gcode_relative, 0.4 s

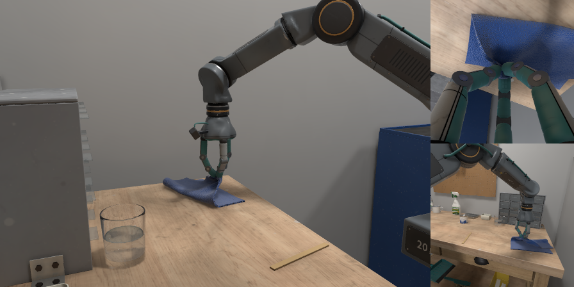R 462 -457 74, 1 0 -100, -3 -100 0, 3, tips 0 -9 147, 10 2 148, -6 7 146. Camera 805 414 339, -35 -91 -20, -93 36 -1

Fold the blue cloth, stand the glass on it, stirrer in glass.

G91 G1 X-19.9 Y-2.0 Z-0.4 A0.0 B0.0 C-1.5 S25.7
